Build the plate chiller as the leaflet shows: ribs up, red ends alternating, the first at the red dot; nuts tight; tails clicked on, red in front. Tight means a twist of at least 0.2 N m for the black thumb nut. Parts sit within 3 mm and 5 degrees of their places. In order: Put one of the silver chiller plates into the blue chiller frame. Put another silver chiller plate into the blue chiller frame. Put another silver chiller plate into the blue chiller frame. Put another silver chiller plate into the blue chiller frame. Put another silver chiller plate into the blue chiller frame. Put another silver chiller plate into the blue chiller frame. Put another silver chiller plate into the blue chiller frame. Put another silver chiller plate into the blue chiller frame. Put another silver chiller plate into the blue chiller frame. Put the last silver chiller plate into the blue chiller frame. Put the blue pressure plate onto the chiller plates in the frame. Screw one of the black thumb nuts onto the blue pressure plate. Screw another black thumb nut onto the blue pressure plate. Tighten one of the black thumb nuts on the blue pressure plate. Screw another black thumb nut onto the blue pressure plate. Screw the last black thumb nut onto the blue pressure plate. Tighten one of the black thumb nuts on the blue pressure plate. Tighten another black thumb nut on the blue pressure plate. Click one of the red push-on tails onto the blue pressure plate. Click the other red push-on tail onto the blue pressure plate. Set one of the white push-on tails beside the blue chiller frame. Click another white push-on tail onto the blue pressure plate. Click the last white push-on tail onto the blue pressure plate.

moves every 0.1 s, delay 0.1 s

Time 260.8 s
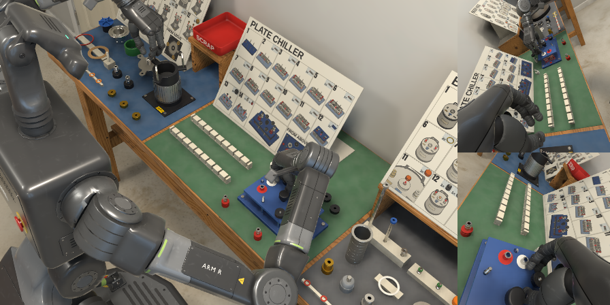C548 R535753455500600501465499594028t514528624i524568625m506573626r490540566l478539560e518725365 L446707531500600499413500549014t515468624i524439626m506439625r490460566l478460559e354685545

R532500510t502496501m500491498
R524499518t500499500m499489497
R504500520t499501500m500497499
R480500509m500502501
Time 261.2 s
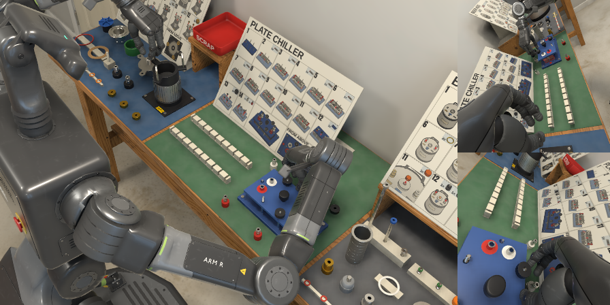C548 R544753460499600500465500594028t516524624i524569625m506564624r490540566l478539560e520724374 L446707531500600500413500549014t515468624i524439626m506439625r490460566l478460559e354685545

R470499493m500504501
R481499479
R498500476t505504500
R521499488
